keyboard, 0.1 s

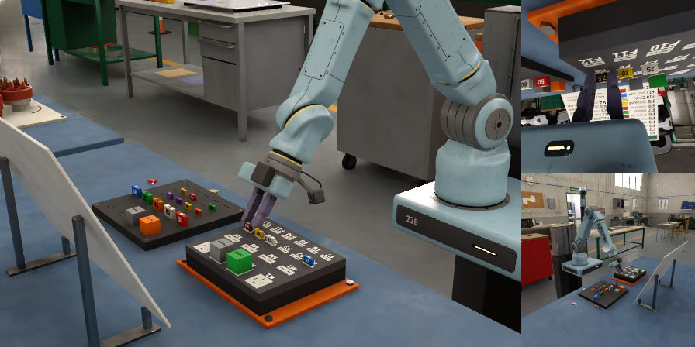R -18 473 1043, -45 82 -34, 61 1 -79, 18. Base. Camera 537, -1 35 94, 100 2 0

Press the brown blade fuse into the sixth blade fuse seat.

> x18
